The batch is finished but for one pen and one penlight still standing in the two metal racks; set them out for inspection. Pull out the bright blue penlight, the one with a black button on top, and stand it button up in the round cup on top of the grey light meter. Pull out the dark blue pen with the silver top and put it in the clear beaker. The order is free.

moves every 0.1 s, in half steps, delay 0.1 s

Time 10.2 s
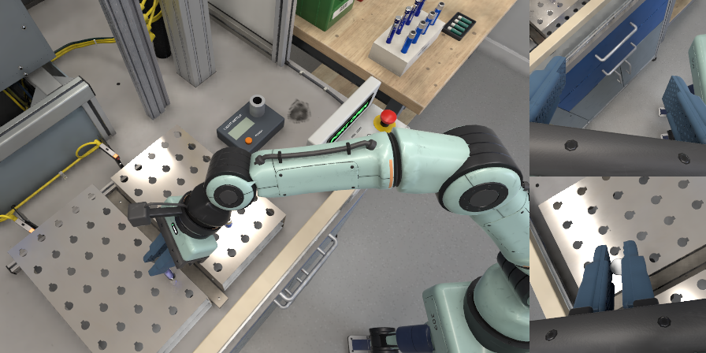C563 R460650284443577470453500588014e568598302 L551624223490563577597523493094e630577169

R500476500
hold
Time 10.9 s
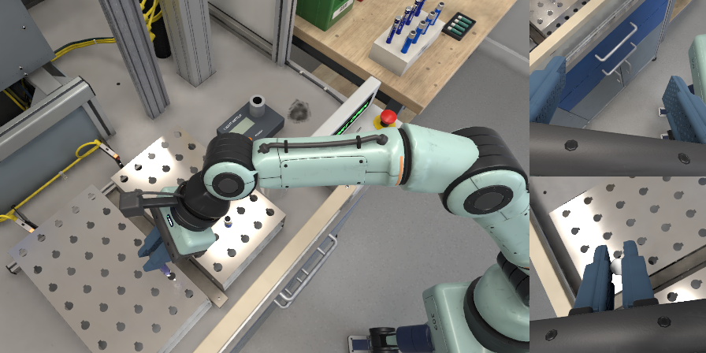C563 R460644284443577470453500588014e569598301 L551624223490563577597523493094e630577169

R557498556500508500500
R576496573500512500500
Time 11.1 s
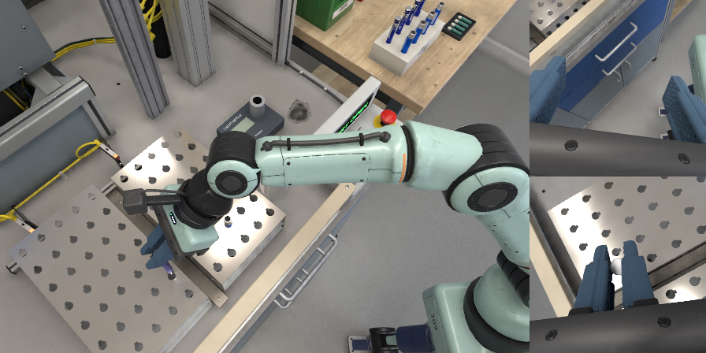C563 R462644286443577470454500589014e571596302 L551624223491563577597523493094e630577169

R589496586500512500500
R596496594500514500500
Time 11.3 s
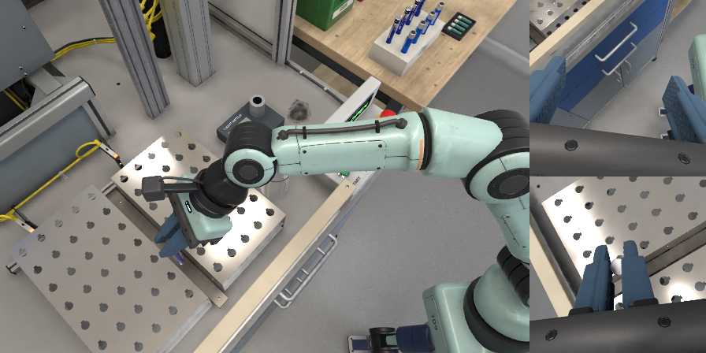C563 R467643291442576472456500590014e576592305 L551624223491563577597523493094e630577169

R597496596500514498500
R599496596500514498500
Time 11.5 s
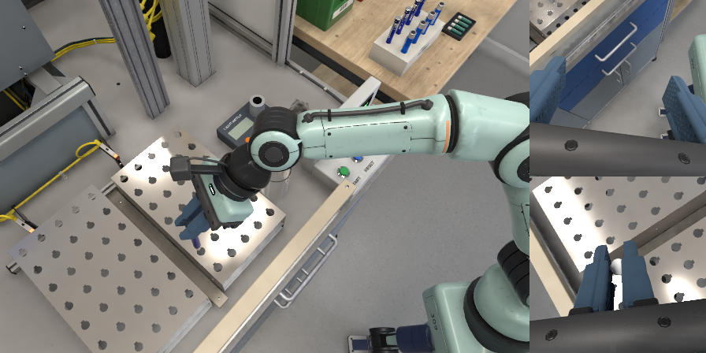C563 R475643298441576474460500592014e584588308 L551624223491563577597523493094e630577169

R599496596500514498500
R599496595500514500500
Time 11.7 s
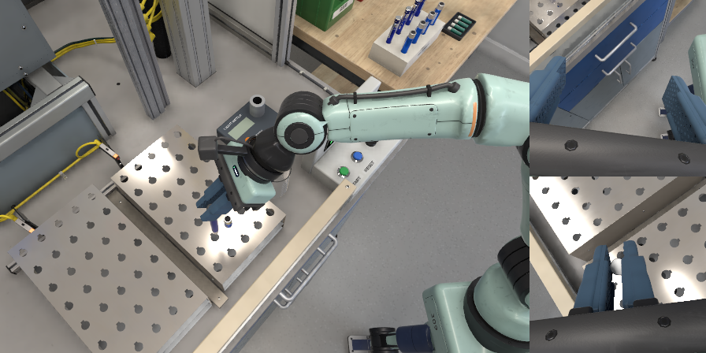C563 R483643306440576477464500593014e591585311 L551624223491563577597523493094e630577169

R597496596500514500500
R597496596500514500500
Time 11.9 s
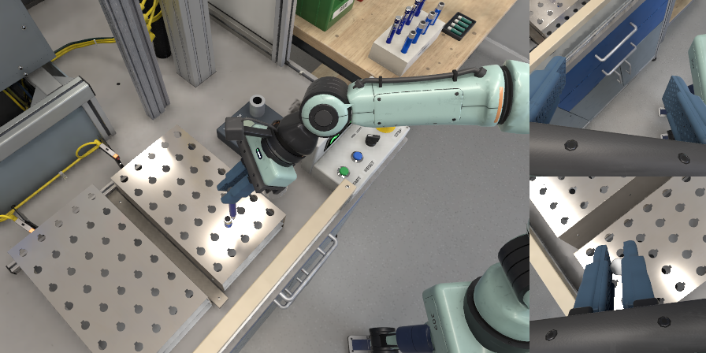C563 R491642314439576479467500595014e599582312 L551624223491563577597523493094e630577169

R597496596500514498500
R598498594500514498500
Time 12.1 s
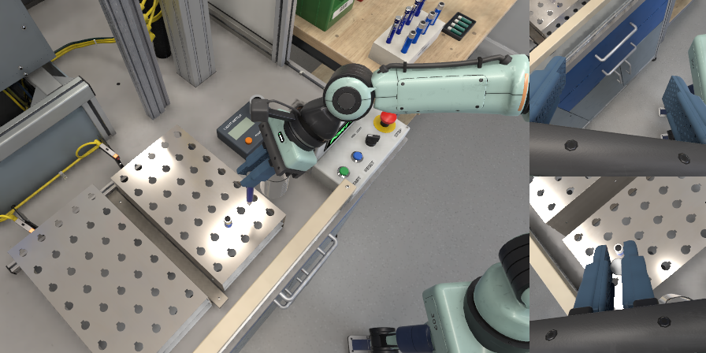C563 R499642321438576481471500596014e606580313 L551624223491563577597523493094e630577169

R594496591500514498500
R589498586500512500500
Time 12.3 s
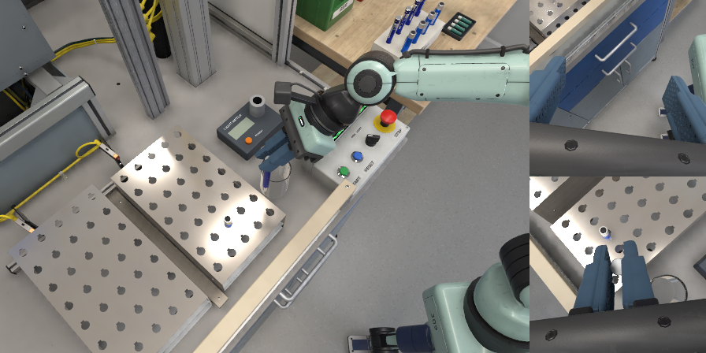C563 R507642329437576484475500597014e612579314 L551624223491563577597523493094e630577169

R572496570500510500500
R553498553500508500500
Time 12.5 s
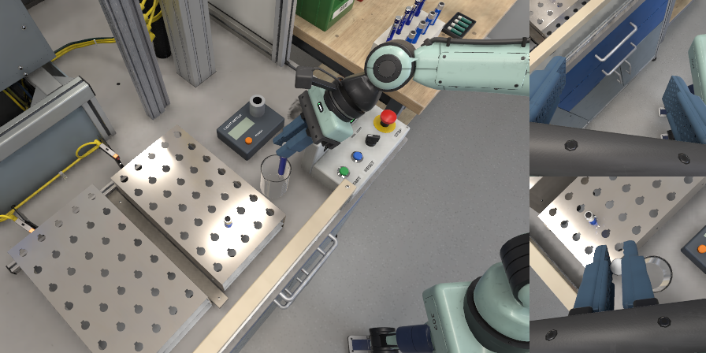C563 R514641336437577486479500598014e617578313 L551624223491563577597523493094e630577169

R532498530
R517500516
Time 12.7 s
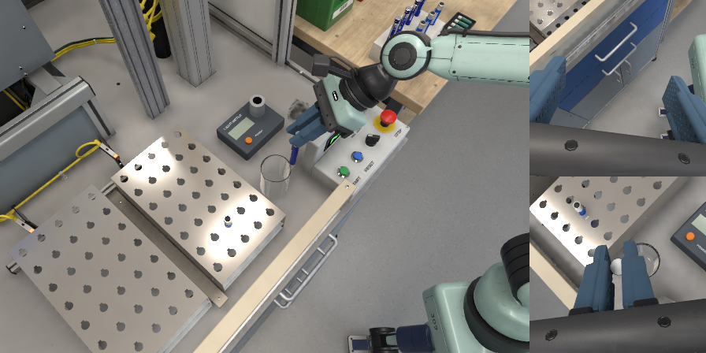C563 R519641341437576488481500598014e620578313 L551624223491563577597523493094e630577169

hold
hold
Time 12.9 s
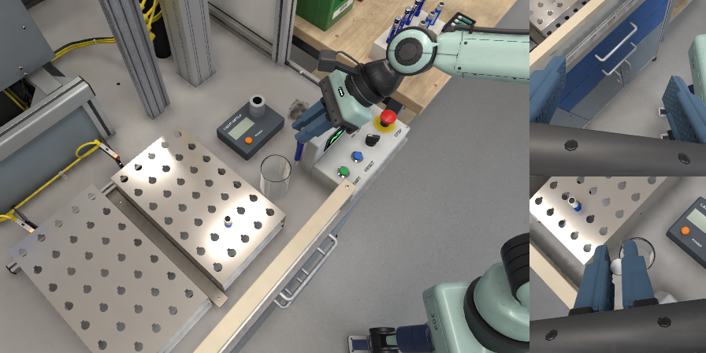C563 R521641343437576488482500598014e621578313 L551624223490563577597523493094e630577169

hold
hold
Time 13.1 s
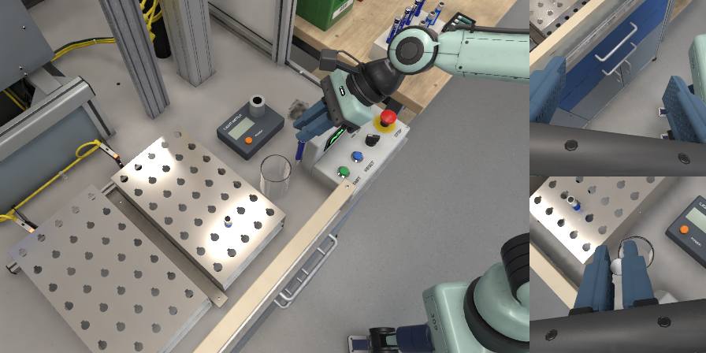C563 R522641343437577488482500598014e622578313 L551624223490563577597523493094e630577169

R476510505500500498500
R455522510501500494500
R431544513503500488500
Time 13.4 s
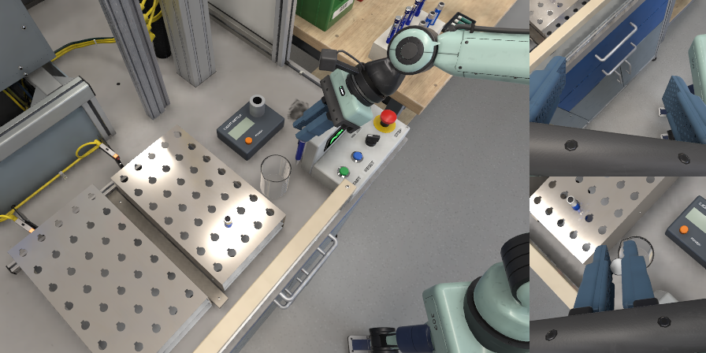C563 R521641343437577489482500598014e621578313 L551624223490563577597523493094e630577169

R423566513504500484500
R434590510504500482500
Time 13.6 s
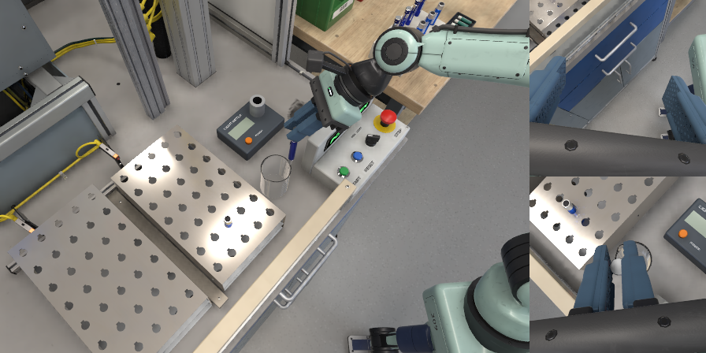C563 R516644345439578489482500598014e615579314 L551624223490563577597523493094e630577169

R454606504504500481500
R471612500504502481500
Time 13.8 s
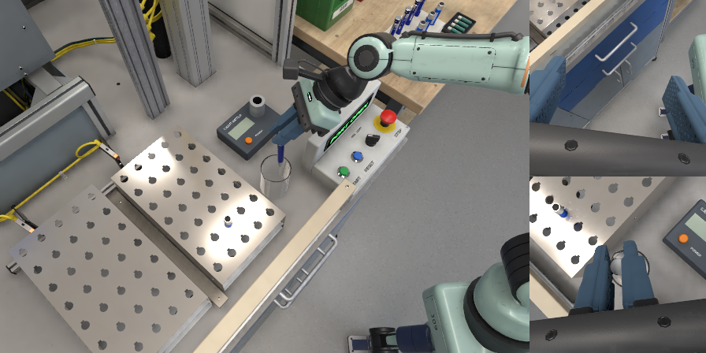C563 R510650345443581489482500598014e606581316 L551624223490563577597523493094e630577169

R480608497504502481500
R484590496504500482500
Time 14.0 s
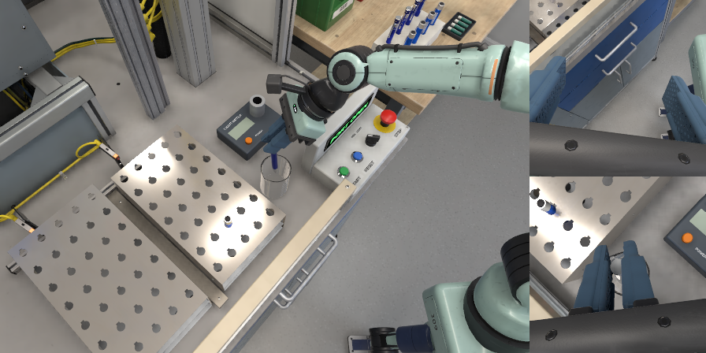C563 R507659346448585490482500598014e600584317 L551624223490563577597523493094e630577169

R488572497503500486500
R492554498502500490500
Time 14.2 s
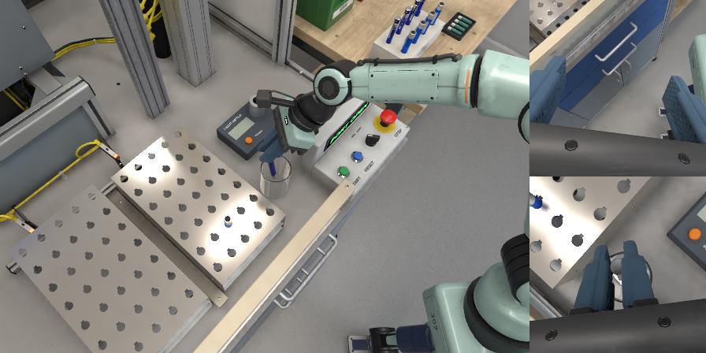C563 R506668345452587492483500598014e594586317 L551624223490563577597523493094e630577169

R494542499502500492500
R496528499
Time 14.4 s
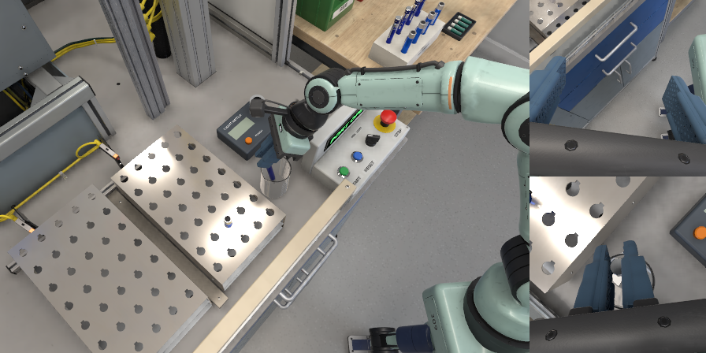C563 R505673345455589492482500598014e591588318 L551624223490563577597523493094e630577169

hold
hold
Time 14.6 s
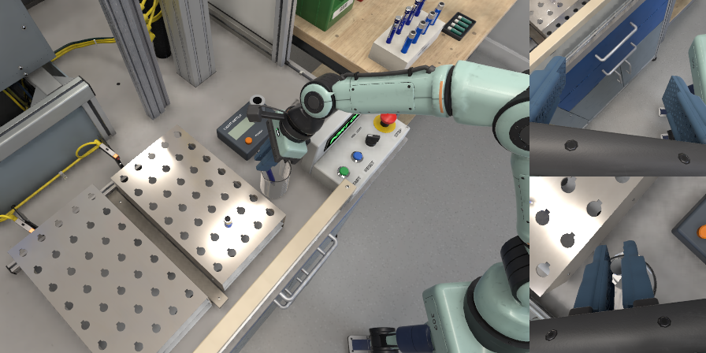C563 R505675345457590492482500598014e589589318 L551624223490563577597523493094e630577169

hold
R500502500500500500522
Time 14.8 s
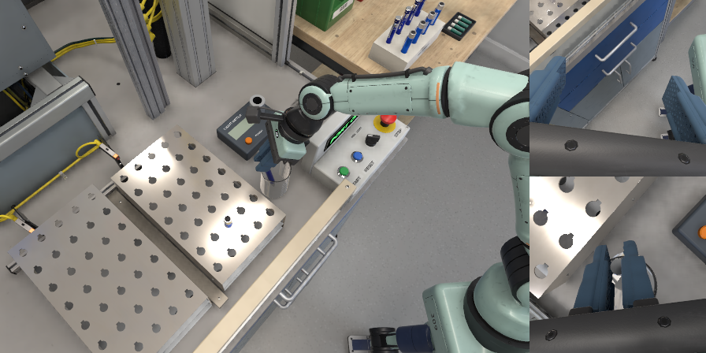C563 R504676345457590492482500598014e589589318 L551624223490563577597523493094e630577169

hold
hold
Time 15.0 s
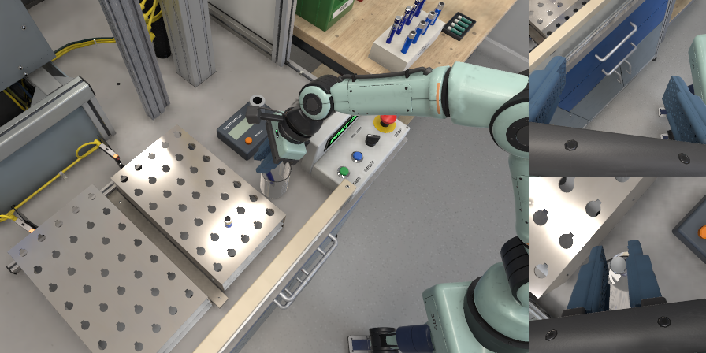C563 R505676345457590493482500598021e589589318 L551624223490563577597523493094e630577169

hold
hold
